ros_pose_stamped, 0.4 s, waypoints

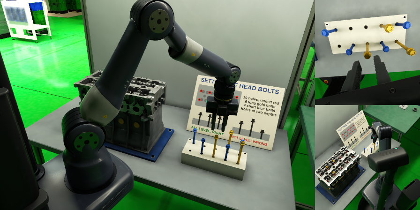R 483 -252 209, 0 0 -100, 41 -91 0, 27. Base. Camera -267 -494 718, 71 51 -48, 58 -81 1
pose: {position: {x: 0.4826, y: -0.2522, z: 0.2094}, orientation: {x: -0.977, y: -0.212, z: 0.000, w: 0.001}}
gripper: {position: 0.0270}
base: {forward: 0.0000, left: 0.0000, turn_left: 0.000}

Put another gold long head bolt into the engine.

pose: {position: {x: 0.4825, y: -0.2516, z: 0.1920}, orientation: {x: -0.977, y: -0.212, z: 0.000, w: 0.000}}
base: {forward: 0.0002, left: 0.0002, turn_left: 0.000}
